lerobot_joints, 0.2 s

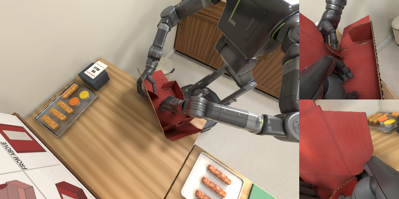R joints 58 21 -74 80 47 -26 86, 565 86 909, -3 84 -54, 100 -1 -8, 37, tips 15 15 125, 21 68 125, 4 66 125, -12 68 121, -27 65 109. L joints 60 53 -70 95 89 -53 -30, 482 195 878, 1 0 -100, -45 89 0, 30, tips 15 -24 124, 21 -69 125, 4 -69 125, -12 -70 121, -27 -71 110. Torso joints 321. Base. Camera 682 444 1539, -15 -45 -88, -94 34 -1
{"right_j1.pos": 57.8, "right_j2.pos": 21.0, "right_j3.pos": -73.7, "right_j4.pos": 79.9, "right_j5.pos": 47.4, "right_j6.pos": -26.5, "right_j7.pos": 86.0, "right_grip.pos": 39, "right_thumb_x.pos": 15.2, "right_thumb_y.pos": 14.9, "right_thumb_z.pos": 124.5, "right_index_x.pos": 21.0, "right_index_y.pos": 68.4, "right_index_z.pos": 124.9, "right_middle_x.pos": 3.9, "right_middle_y.pos": 65.8, "right_middle_z.pos": 125.1, "right_ring_x.pos": -12.2, "right_ring_y.pos": 67.5, "right_ring_z.pos": 121.4, "right_little_x.pos": -27.3, "right_little_y.pos": 65.2, "right_little_z.pos": 108.8, "left_j1.pos": 60.4, "left_j2.pos": 52.7, "left_j3.pos": -70.1, "left_j4.pos": 95.0, "left_j5.pos": 88.6, "left_j6.pos": -52.7, "left_j7.pos": -29.8, "left_grip.pos": 31, "left_thumb_x.pos": 14.7, "left_thumb_y.pos": -24.3, "left_thumb_z.pos": 124.3, "left_index_x.pos": 20.8, "left_index_y.pos": -69.1, "left_index_z.pos": 125.4, "left_middle_x.pos": 4.0, "left_middle_y.pos": -69.3, "left_middle_z.pos": 125.1, "left_ring_x.pos": -12.2, "left_ring_y.pos": -69.8, "left_ring_z.pos": 121.3, "left_little_x.pos": -27.3, "left_little_y.pos": -71.3, "left_little_z.pos": 109.6, "t1.pos": 321.3, "forward.pos": 0.0, "left.pos": 0.0, "turn_left.pos": 0.0}

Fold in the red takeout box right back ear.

{"right_j1.pos": 57.9, "right_j2.pos": 20.8, "right_j3.pos": -73.7, "right_j4.pos": 79.7, "right_j5.pos": 47.3, "right_j6.pos": -26.8, "right_j7.pos": 85.9, "right_grip.pos": 35, "right_thumb_x.pos": 15.1, "right_thumb_y.pos": 15.7, "right_thumb_z.pos": 124.5, "right_index_x.pos": 21.0, "right_index_y.pos": 65.5, "right_index_z.pos": 124.9, "right_middle_x.pos": 3.9, "right_middle_y.pos": 60.8, "right_middle_z.pos": 125.1, "right_ring_x.pos": -12.2, "right_ring_y.pos": 63.5, "right_ring_z.pos": 121.3, "right_little_x.pos": -27.4, "right_little_y.pos": 61.2, "right_little_z.pos": 108.8, "left_j1.pos": 59.2, "left_j2.pos": 52.4, "left_j3.pos": -70.5, "left_j4.pos": 94.1, "left_j5.pos": 88.6, "left_j6.pos": -51.7, "left_j7.pos": -31.0, "left_grip.pos": 29, "left_thumb_x.pos": 14.1, "left_thumb_y.pos": -27.7, "left_thumb_z.pos": 124.7, "left_index_x.pos": 21.8, "left_index_y.pos": -70.5, "left_index_z.pos": 125.5, "left_middle_x.pos": 4.1, "left_middle_y.pos": -69.2, "left_middle_z.pos": 125.2, "left_ring_x.pos": -12.2, "left_ring_y.pos": -69.7, "left_ring_z.pos": 121.3, "left_little_x.pos": -27.5, "left_little_y.pos": -71.5, "left_little_z.pos": 109.6, "t1.pos": 320.7, "forward.pos": 0.0, "left.pos": 0.0, "turn_left.pos": 0.0}
